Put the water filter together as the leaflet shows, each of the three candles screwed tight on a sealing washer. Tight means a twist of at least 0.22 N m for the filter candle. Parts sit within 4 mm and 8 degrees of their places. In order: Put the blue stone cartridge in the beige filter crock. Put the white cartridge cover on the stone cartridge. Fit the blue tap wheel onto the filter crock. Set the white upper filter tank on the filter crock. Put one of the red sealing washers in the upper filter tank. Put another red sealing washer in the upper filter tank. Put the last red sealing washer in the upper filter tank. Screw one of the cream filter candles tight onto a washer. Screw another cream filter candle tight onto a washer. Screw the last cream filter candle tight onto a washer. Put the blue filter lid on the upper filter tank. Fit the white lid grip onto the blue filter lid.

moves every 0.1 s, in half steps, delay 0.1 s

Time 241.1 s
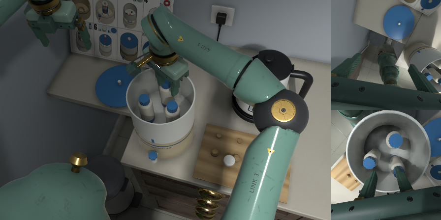C559 R492664365501600499429501571041e543613314 L426643388499600501599502487110e381610335

R491504536
R492510529
R495514516
R497512504
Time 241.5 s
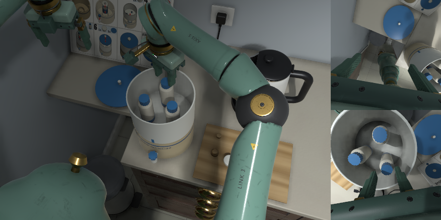C559 R490665373501600499430501571041e536615318 L426643388499600501599502487110e381609335

R499506498
R501502497
hold
hold
